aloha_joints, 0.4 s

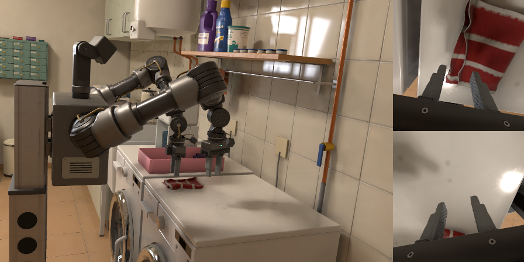R joints 124 22 -118 105 -68 27 55, 514 -178 974, 0 0 -100, -90 -43 -1, 40. L joints 123 5 -124 114 -50 19 17, 447 71 902, 0 0 -100, 2 -100 0, 40. Torso joints 636. Base. Camera -46 -1429 1375, 35 92 -18, 94 -34 8
[2.153, 0.094, -2.160, 1.997, -0.867, 0.330, 0.296, 0.37, 2.168, 0.379, -2.051, 1.828, -1.194, 0.469, 0.963, 0.36, 0.636, 0.000, 0.000, 0.000]

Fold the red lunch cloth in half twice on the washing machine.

[2.149, 0.067, -2.133, 2.022, -0.870, 0.315, 0.350, 0.33, 2.168, 0.379, -2.051, 1.828, -1.194, 0.469, 0.963, 0.36, 0.636, 0.000, 0.000, 0.000]
